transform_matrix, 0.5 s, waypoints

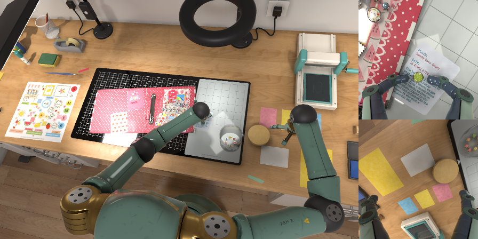R 400 -357 148, 0 0 -100, 41 91 0, 83, tips 0 -61 89, 0 61 90. L 482 -32 5, 22 10 -97, 44 -90 0, 23, tips 0 17 84, 0 -17 85. Camera 69 -181 1005, 36 22 -91, 20 -97 -15
right matrix: -0.914 0.405 0.002 0.400 0.405 0.914 0.003 -0.357 -0.001 0.004 -1.000 0.148; gripper: 0.083; thumb: 0.000 -0.061 0.089; index: 0.000 0.061 0.090
left matrix: 0.872 0.438 0.220 0.482 0.425 -0.899 0.104 -0.032 0.243 0.002 -0.970 0.005; gripper: 0.023; thumb: 0.000 0.017 0.084; index: 0.000 -0.017 0.085

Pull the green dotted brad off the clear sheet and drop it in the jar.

left matrix: 0.872 0.439 0.218 0.482 0.426 -0.899 0.106 -0.031 0.243 0.001 -0.970 0.005; gripper: 0.010; thumb: 0.000 0.012 0.084; index: 0.000 -0.009 0.084
